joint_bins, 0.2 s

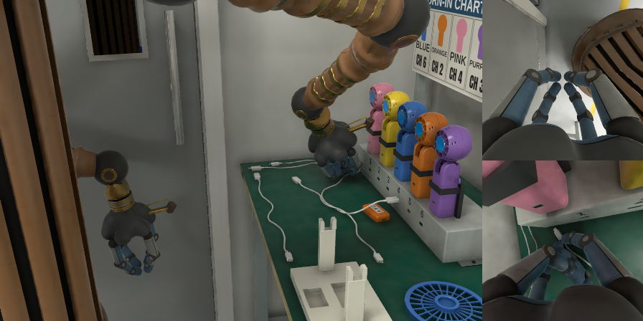R joints -1 78 -123 73 42 -54 -78, 783 135 817, 59 3 -81, -81 -5 -59, 0, tips 0 35 114, 11 -1 178, 0 -7 139, -11 -1 178. L joints -34 -54 11 127 5 -66 137, 204 281 670, 16 0 -99, 34 -94 6, 16, tips 0 18 179, 18 0 178, 0 -18 179, -17 0 178. Torso joints 423. Base. Camera -193 -755 1386, 52 76 -38, 81 -58 -4

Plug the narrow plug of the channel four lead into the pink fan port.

128 128 128 128 128 128 128 0 128 128 129 130 128 129 128 128 128 126 128 129 128 128 128 128 128 128 128 21 128 128 128 128 128 128 128 128 128 128 128 128 128 128 128 128
